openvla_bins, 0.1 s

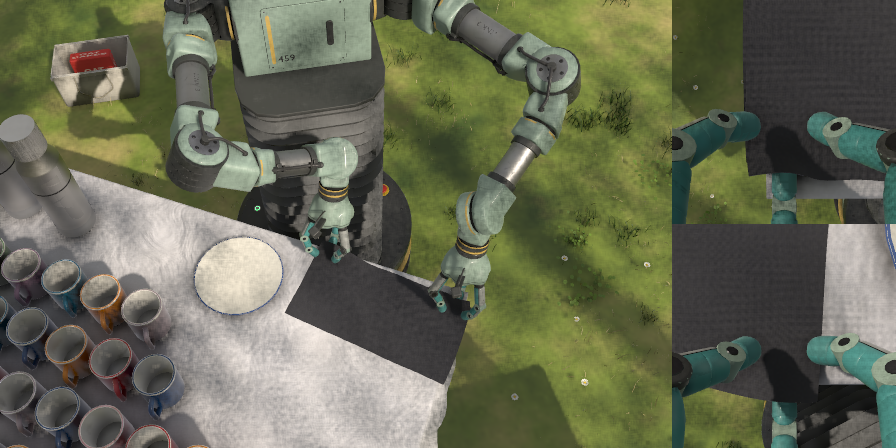R -18 56 1468, -7 78 62, -62 -52 58, 36, tips 0 -26 147, 23 13 147, -22 13 146. L 242 164 1382, -8 78 62, -99 3 -17, 37, tips 0 26 147, 23 -13 147, -23 -13 147. Camera 1278, -5 -56 -83

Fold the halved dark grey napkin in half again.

129 125 130 128 128 128 64 128 128 128 128 128 128 128 128 128 130 125 130 128 128 128 65 128 128 128 128 128 128 128 128 128
